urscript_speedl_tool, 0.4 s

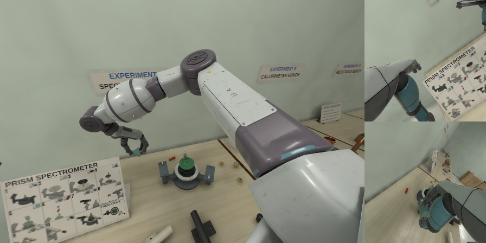R -244 447 490, 1 100 -1, 93 0 36, 29, tips 21 32 153, 34 81 155, 9 82 154. L -642 352 210, 0 100 1, 25 1 -97, 119, tips 22 38 135, 30 -153 136, 5 -155 138. Base. Head -35 29. Camera 1558, 0 48 88, 100 0 0

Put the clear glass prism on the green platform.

speedl(in_tool([0.000, 0.000, 0.000, 0.00, 0.00, 0.00]), a=5) # right
rq_move(224) # right
set_thumb([0.000, 0.000, 0.000]) # right
set_index([0.000, 0.000, 0.000]) # right
set_middle([0.000, 0.000, 0.000]) # right
speedl(in_tool([0.000, 0.000, 0.000, 0.00, 0.00, 0.00]), a=5) # left
rq_move(0) # left
set_thumb([0.000, 0.000, 0.000]) # left
set_index([0.000, 0.000, 0.000]) # left
set_middle([0.000, 0.000, 0.000]) # left
set_base([-0.064, 0.010, -0.207])
set_head([0.00, 0.00])
